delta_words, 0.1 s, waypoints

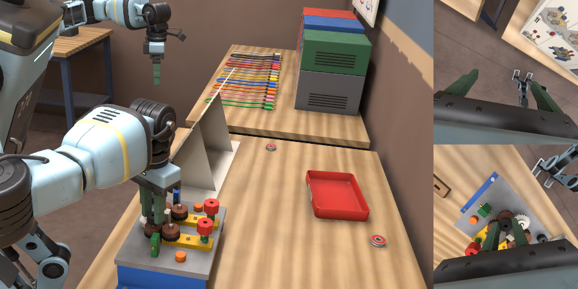R -102 520 711, 0 100 0, -77 0 63, 26. L -179 446 1393, 0 100 0, 12 0 -99, 110. Base. Camera 654, 2 45 89, 100 -6 0

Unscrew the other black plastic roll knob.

R right 0 cw 1 open 10 L away 1 B500501500
